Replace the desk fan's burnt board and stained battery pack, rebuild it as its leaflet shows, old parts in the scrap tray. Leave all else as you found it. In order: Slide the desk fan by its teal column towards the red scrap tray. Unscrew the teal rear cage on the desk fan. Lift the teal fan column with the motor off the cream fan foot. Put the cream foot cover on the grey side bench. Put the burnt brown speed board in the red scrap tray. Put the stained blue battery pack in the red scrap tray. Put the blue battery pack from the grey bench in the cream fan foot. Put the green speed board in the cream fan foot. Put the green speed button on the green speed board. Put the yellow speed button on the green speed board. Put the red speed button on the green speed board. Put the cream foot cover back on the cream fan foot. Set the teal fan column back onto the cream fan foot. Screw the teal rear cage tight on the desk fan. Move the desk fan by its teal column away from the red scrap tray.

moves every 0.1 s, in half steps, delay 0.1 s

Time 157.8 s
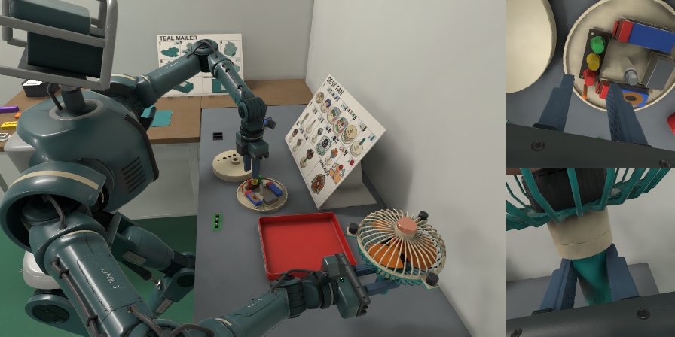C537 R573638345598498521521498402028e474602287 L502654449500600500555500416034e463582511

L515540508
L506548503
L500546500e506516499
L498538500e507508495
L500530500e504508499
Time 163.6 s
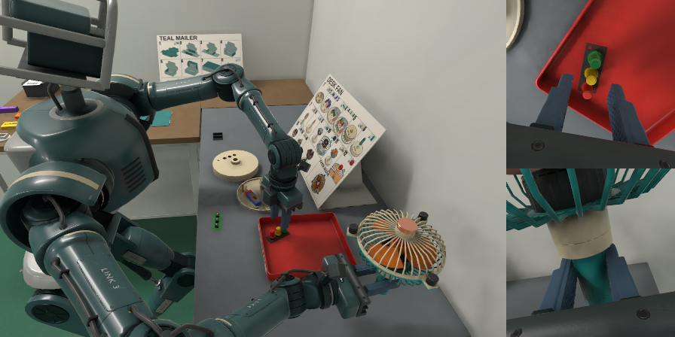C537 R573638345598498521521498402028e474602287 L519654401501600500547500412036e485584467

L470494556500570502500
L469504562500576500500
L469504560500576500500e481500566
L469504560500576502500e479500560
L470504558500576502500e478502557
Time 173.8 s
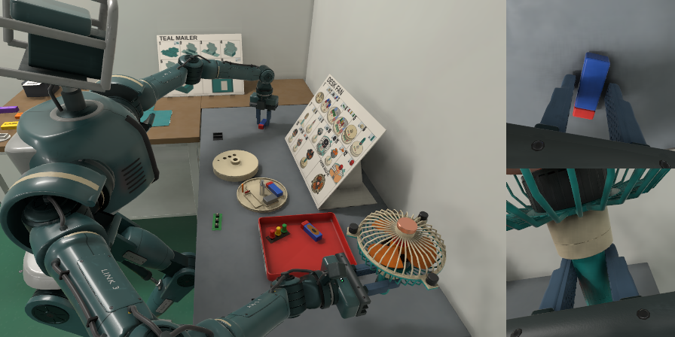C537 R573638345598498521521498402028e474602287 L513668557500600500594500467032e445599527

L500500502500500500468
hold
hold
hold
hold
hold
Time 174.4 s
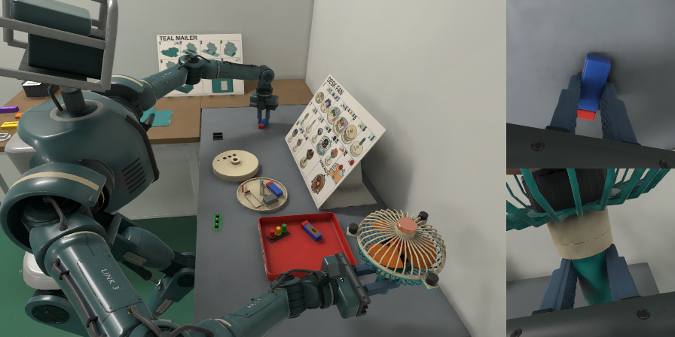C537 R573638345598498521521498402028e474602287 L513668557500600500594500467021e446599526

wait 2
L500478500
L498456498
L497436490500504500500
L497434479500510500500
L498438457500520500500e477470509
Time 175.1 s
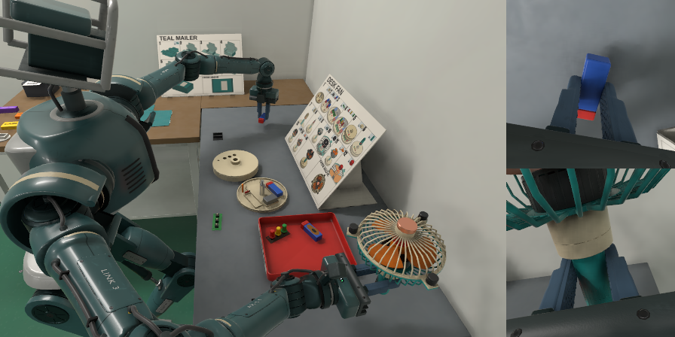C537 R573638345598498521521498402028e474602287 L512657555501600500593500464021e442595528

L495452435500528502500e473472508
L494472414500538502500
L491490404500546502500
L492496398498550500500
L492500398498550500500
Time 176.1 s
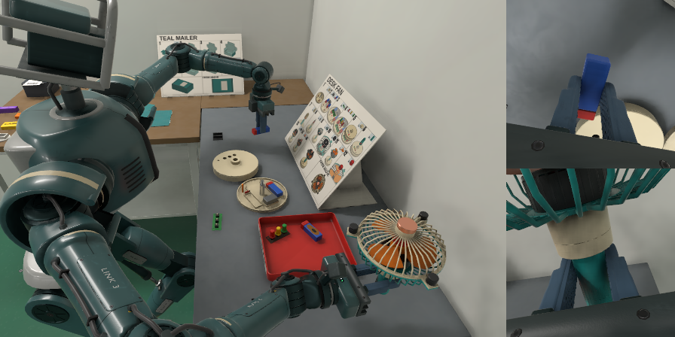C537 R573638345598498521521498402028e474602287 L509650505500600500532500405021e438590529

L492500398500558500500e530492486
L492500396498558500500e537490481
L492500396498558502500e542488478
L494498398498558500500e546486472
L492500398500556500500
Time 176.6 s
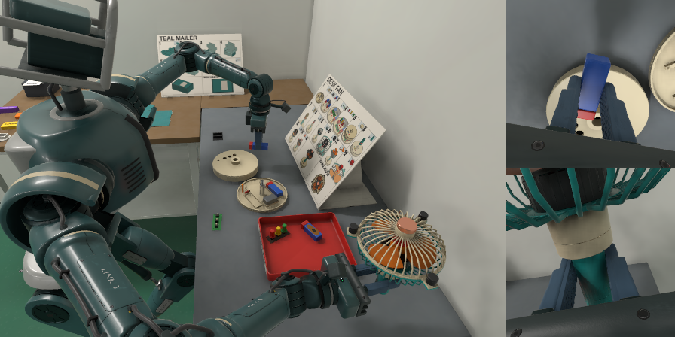C537 R573638345598498521521498402028e474602287 L507650478500600500479500402021e448587524

L492500398500554500500
L494500398498554500500
L494500398498552500500
L492500398500550500500e558492448
L492502398500548500500e557488441
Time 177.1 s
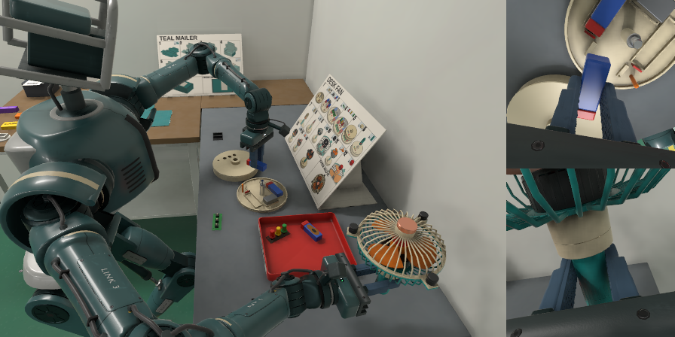C537 R573638345598498521521498402028e474602287 L505650450500600500435501424021e463585512

L494510402498544502500e555496437
L496532427498532502500
L497552453500520500500
L497552479500510498500
L499538494
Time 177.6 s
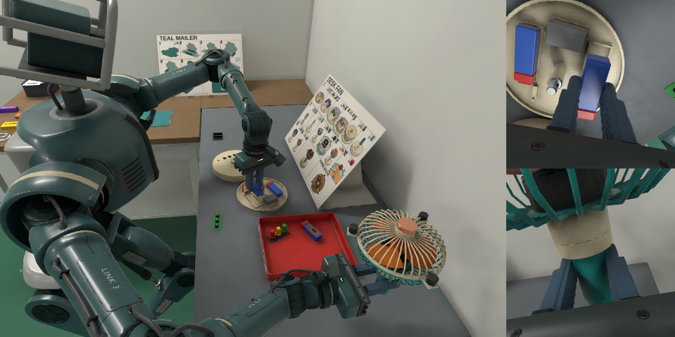C537 R573638345598498521521498402028e474602287 L503659433500600501418500443021e473588500

L500518500498500500500
L500506500
hold
hold
L498508502
L498514502
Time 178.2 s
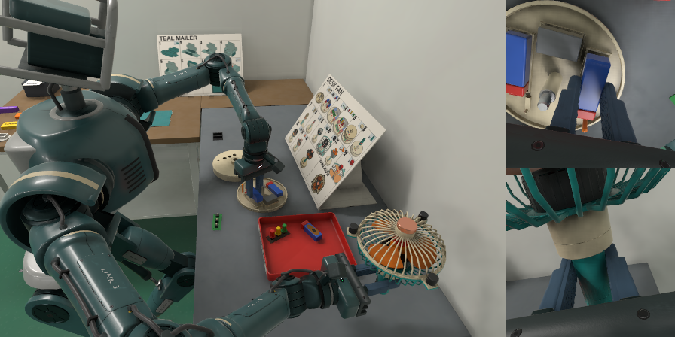C537 R573638345598498521521498402028e474602287 L503662433500600500418500443021e474590500

L500516500
L500514500
L500514500
L498512500
L498510502
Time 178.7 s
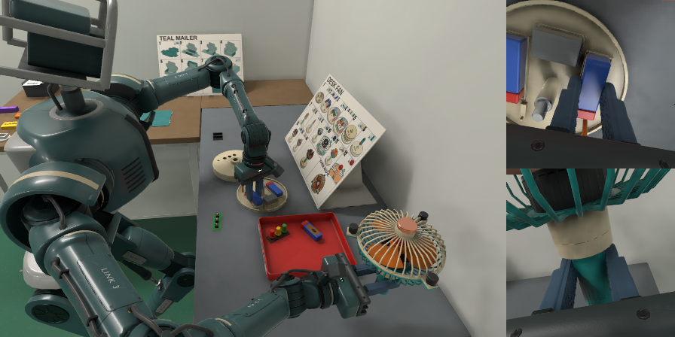C537 R573638345598497521521498402028e474602287 L503665433501600499418500443021e474591500

L498510502
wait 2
L498506502
L497502504
L498502502
L498502500
L500504498
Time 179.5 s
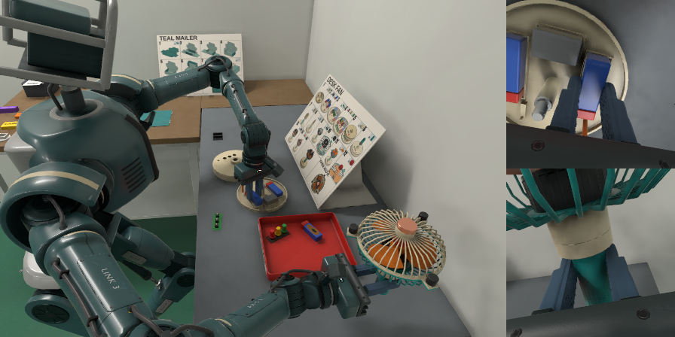C537 R573638345598498521521498402028e474602287 L503665434500600500418500443021e474591500

L502504500
L500506502
L498506502
L498508502
L498510502
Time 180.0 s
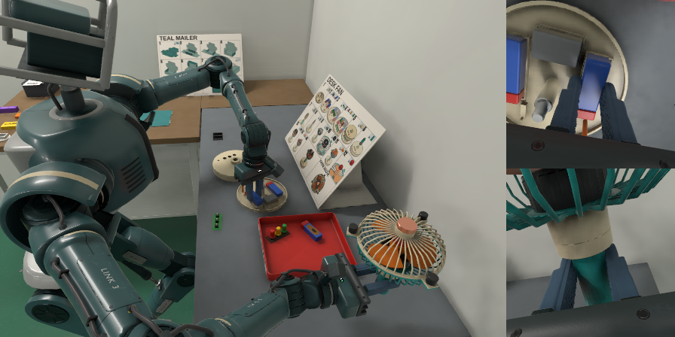C537 R573638345598497521521498402028e474602287 L504665433501600499418500443021e474591500

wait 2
L498498502e500492498
L498488502e501488496
L500480500e498486500
L500478500
L500486500
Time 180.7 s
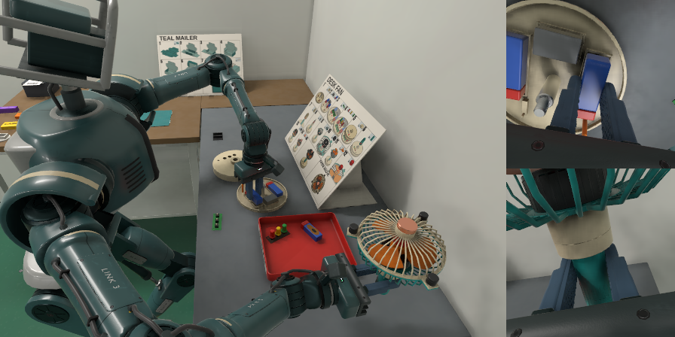C537 R573638345598498521521498402028e474602287 L503663433500600500418500443021e474589500

hold
hold
L498508500
L498516500500502500500
L498518502
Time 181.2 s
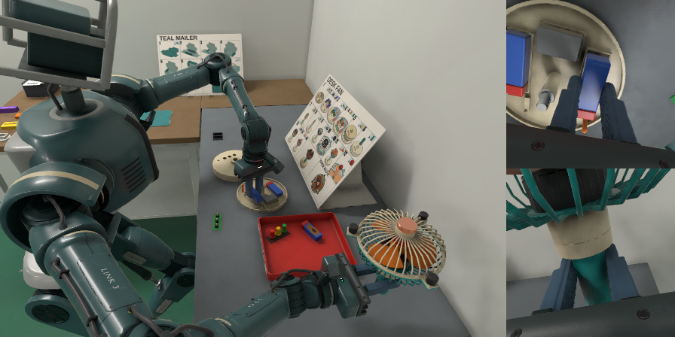C537 R573638345598498521521498402028e474602287 L503663433500600500417500444021e474590500

L500516502
L500514500
L500512500
L500510500
hold
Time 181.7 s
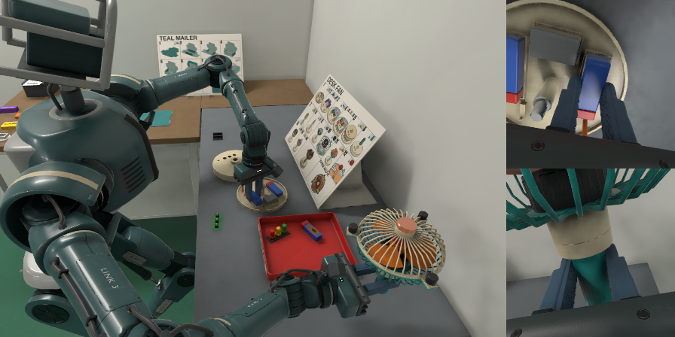C537 R573638345598497521521498402028e474602287 L503665434500600499417500444021e474591500

hold
L502502498
L504494499
L502494500
hold
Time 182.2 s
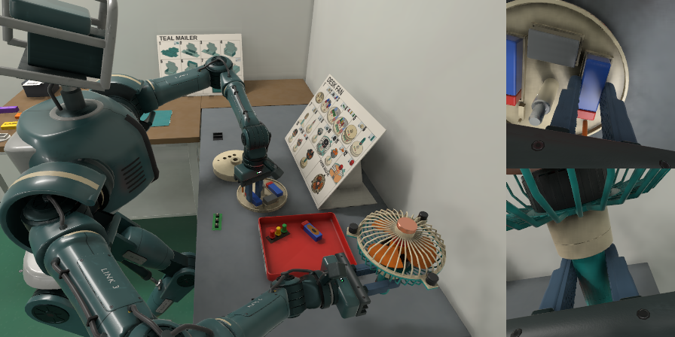C537 R573638345598498521521498402028e474602287 L503666434499600500417499444021e474591500

L500498500
hold
L500500498
L502502500
hold
L500504500
hold
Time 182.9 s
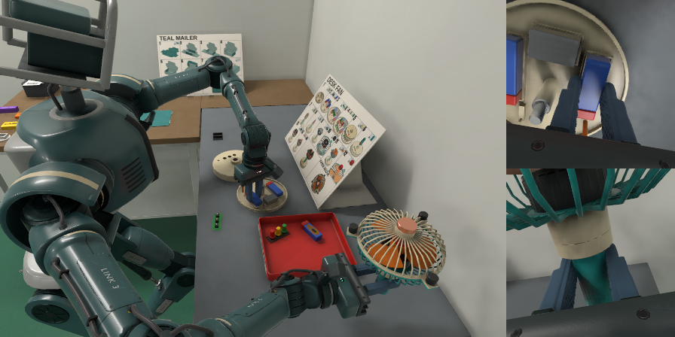C537 R573638345598498521521498402028e474602287 L503666434500600500417500444021e474591500

hold
hold
L500500500500500500514
L500500500500500500511
hold
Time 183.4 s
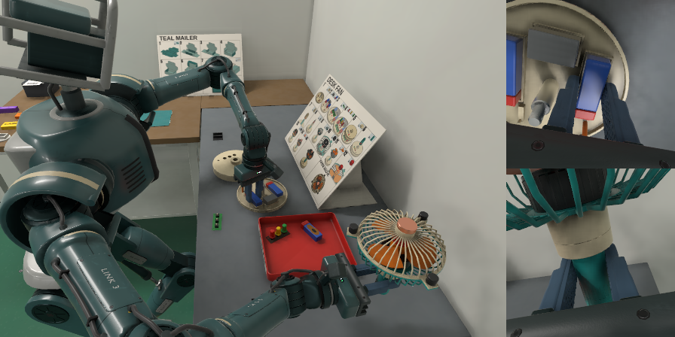C537 R573638345598498521521498402028e474602287 L503667434500600500417500444032e474592500

L500500500
L500490500
L500472500
L496452497500502500490
L487442492500506500500
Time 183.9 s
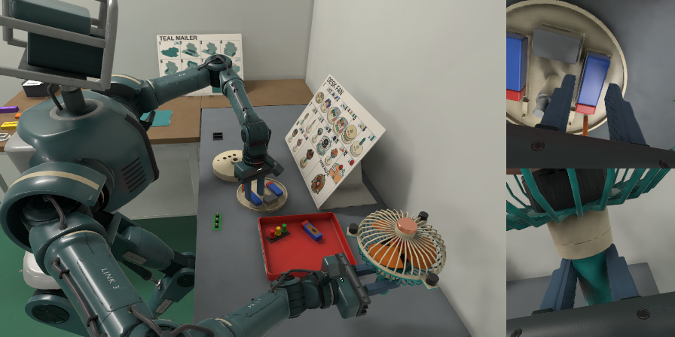C537 R573638345598498521521498402028e474602287 L503660433500600500417500445022e473589500

L470452482500518500500e497470495
L446480466500532500500e504478488
L430500454500544500500
L422508449500548500500
L426510451500546500500
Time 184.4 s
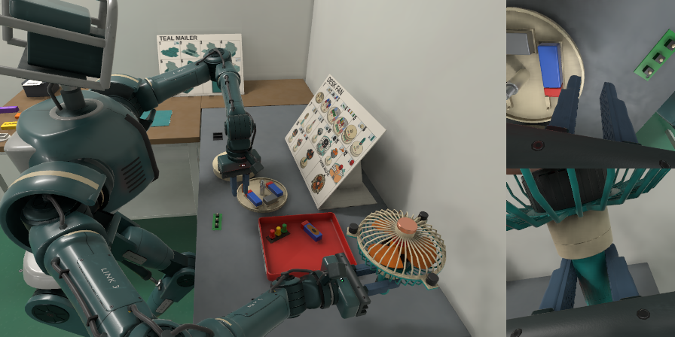C537 R573638345598498521521498402028e474602287 L489656424500600500404500472022e475585496

L435508457500540500500
L448506466500530502500
L465504477500520502500
L480502487500512500500
L491500495500506500500
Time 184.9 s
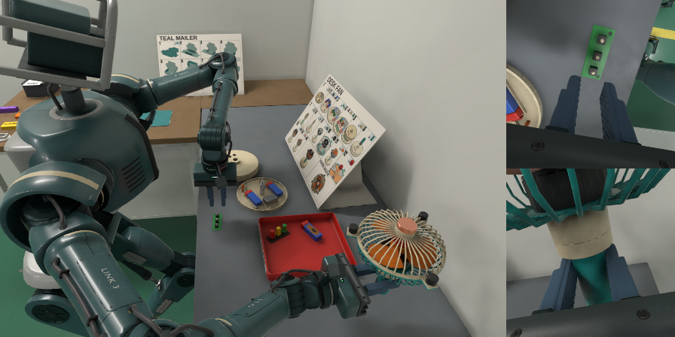C537 R573638345598498521521498402028e474602287 L477658416500600500400500496022e479586489

hold
hold
L501516490
L503534480500498500500e514514476
L503544478e516520474
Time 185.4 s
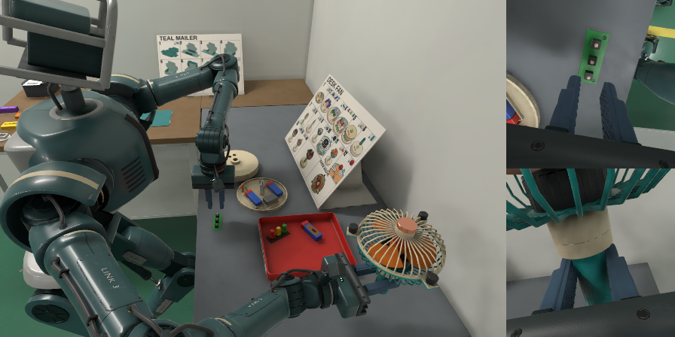C537 R573638345598498521521498402028e474602287 L477661414500600500400500497022e480587486

L503544482e513522478
L501538490
L499528496
L500514500
hold
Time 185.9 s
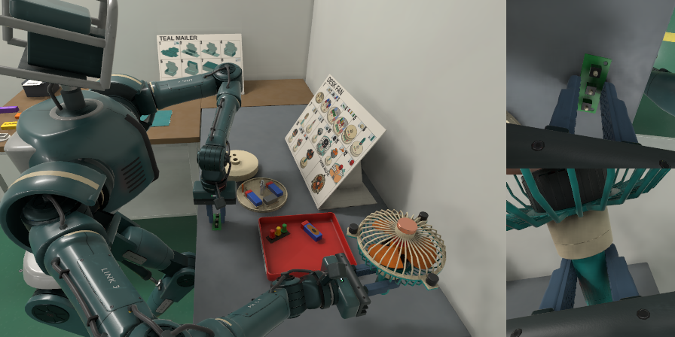C537 R573638345598498521521498402028e474602287 L477669412500600500400500497022e482592483

hold
L500500500498498500478
hold
L500500500500500500500
hold
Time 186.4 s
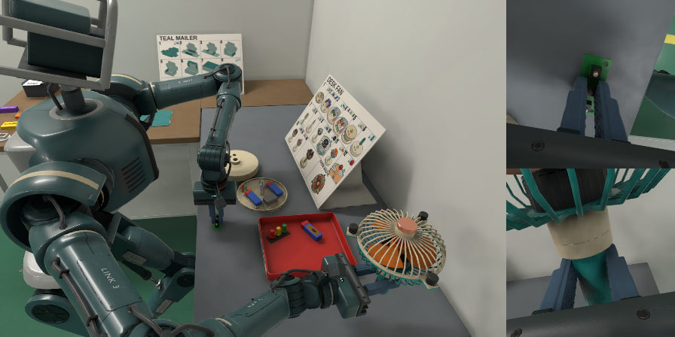C537 R573638345598498521521498402028e474602287 L477669412500600500400500496009e482592483

hold
hold
L500480500
L500458502
L503440506500504500500
L510434516500512500500
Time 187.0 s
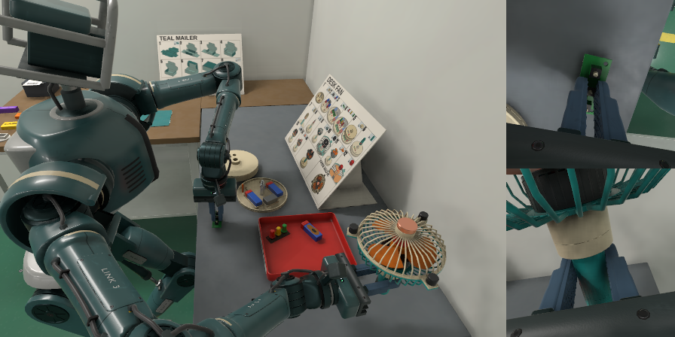C537 R573638345598498521521498402028e474602287 L477664412500600500400500496009e481588485

L520438531500524500500
L532450547500536500500
L546470563500548500500
L554488576500556502500e463504561
L557498583500562500500e461510559
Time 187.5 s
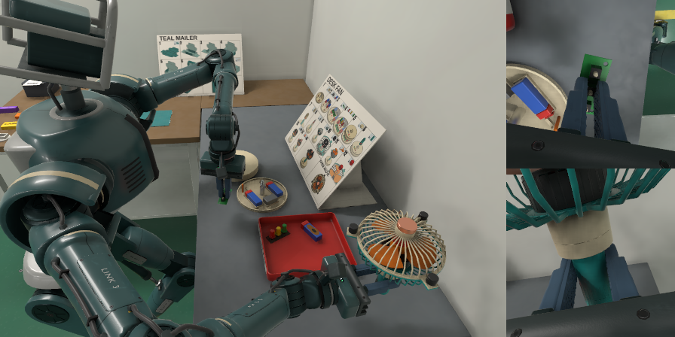C537 R573638345598498521521498402028e474602287 L486651423500600499404500527009e473585499

L555500582500564500500e462512555
L555500582500564500500
L556502579500562500500
L547514567500552498500
L535526549500538498500
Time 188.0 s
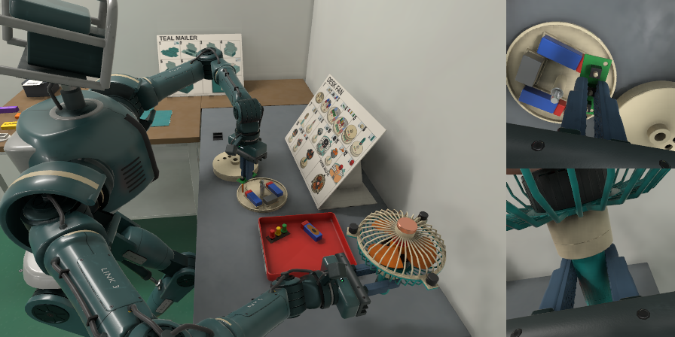C537 R573638345598498521521498402028e474602287 L501652445499600499433500574009e465589511

L518532527500522498500
L507530511
L500518502
L500508500
hold
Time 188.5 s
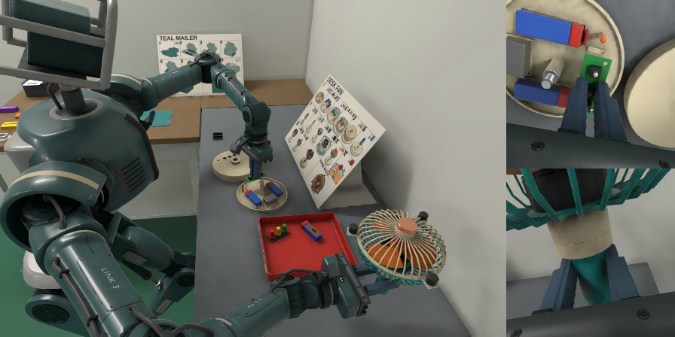C537 R573638345598498521521498402028e474602287 L504658450500600500443500582009e464592513

hold
L498516500500502500500
L496532499
L498534502e505506495
L498526502e502506498
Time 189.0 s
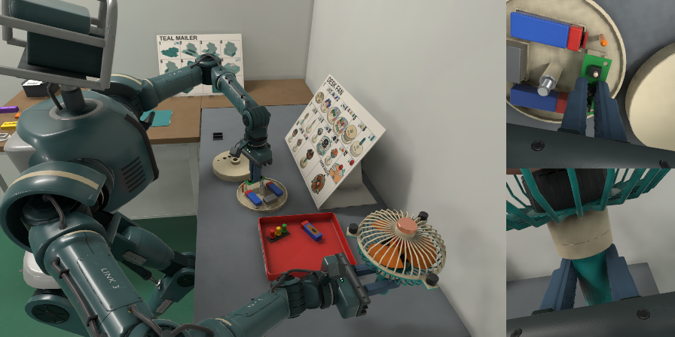C537 R573638345598498521521498402028e474602287 L504663450500600500444500583009e464594512

L500518500500500500500e502506498
L498516500
L500510500
hold
hold
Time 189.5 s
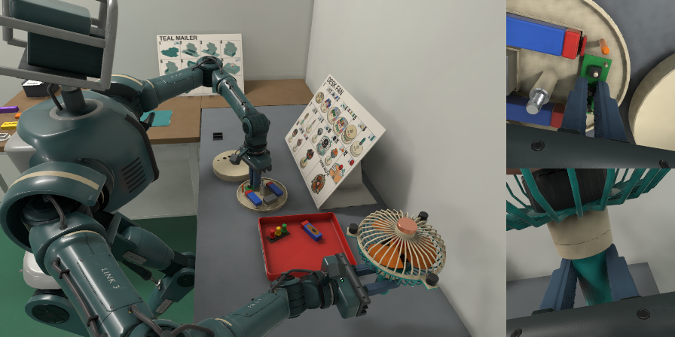C537 R573638345598498521521498402028e474602287 L504666450500600500444500583009e465595512

hold
L498502500500500500514
L498502500500500500511
hold
L500500500
L500488500
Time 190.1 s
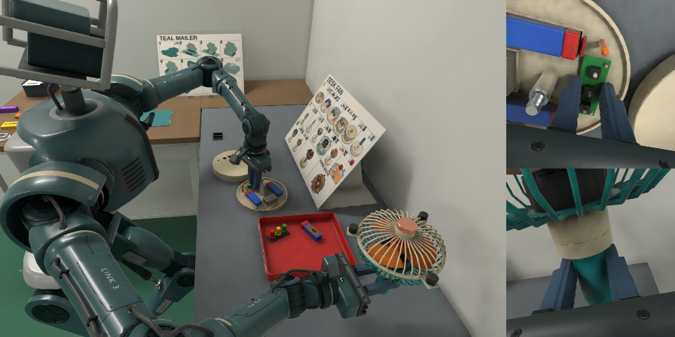C537 R573638345598498521521498402028e474602287 L504667450500600500444500583020e465595512

L500466500
L502444498500498500500
L503432494500490500505
L508440485500470500500
L515464468500442500500e522478473
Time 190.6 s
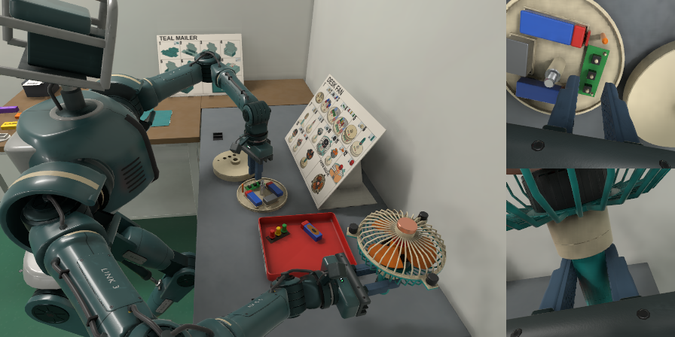C537 R573638345598497521521498402028e474602287 L505654449500600500436500577025e465590511

L518486458502424500497e532482462
L519498454502416500500e532490462
L519500454500414500500e530492462
L519500454500414500500e528492461
L521500454500416498500e526492461
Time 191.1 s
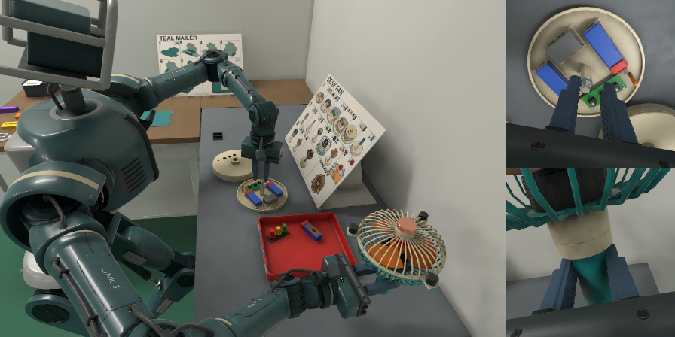C537 R573638345598498521521498402028e474602287 L510652437500600500401500513022e473587501

L520500456500416498500e526496457
L520500456500416500500e524492457
L519500454500416500500
L519500454500416498500
L519500454500416498500
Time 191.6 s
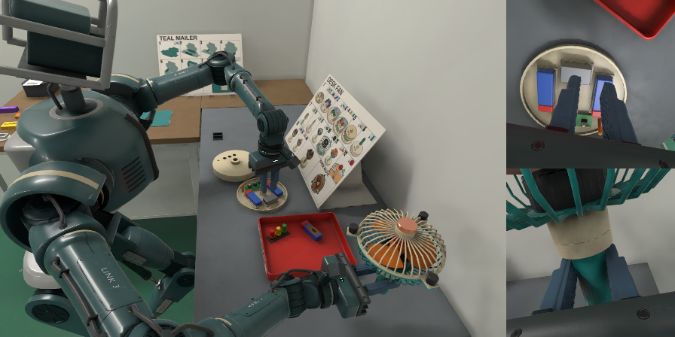C537 R573638345598498521521498402028e474602287 L515652425500600500420500440022e479585489

L518500456500416500500e516492456
L518500456500416500500e515488454
L521498454500416498500
L521498454500416498500
L519500454500416500500
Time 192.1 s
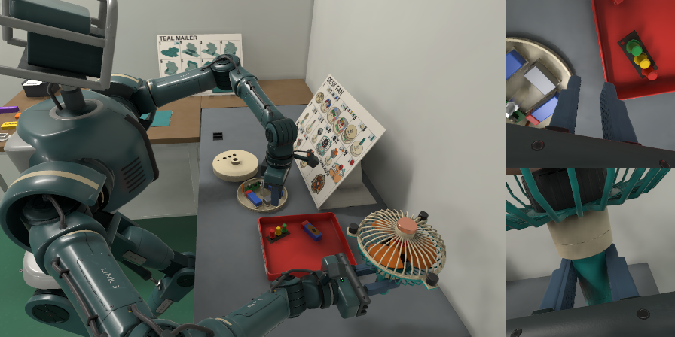C537 R573638345598498521521498402028e474602287 L520652412500600500485500401022e483584476

L518502456500416500500e509496453
L518506458500420498500e509498451
L518510460500424498500e506500454
L512520469500442500500
L506528483500470500500
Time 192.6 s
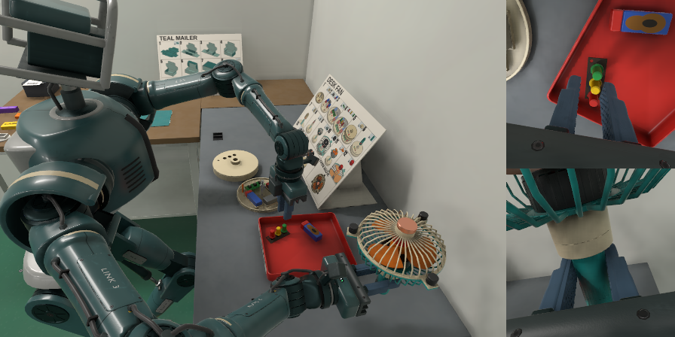C537 R573638345598498521521498402028e474602287 L524654402500600500550501414022e485584464

L503526494
L502514500498498498500
hold
hold
hold
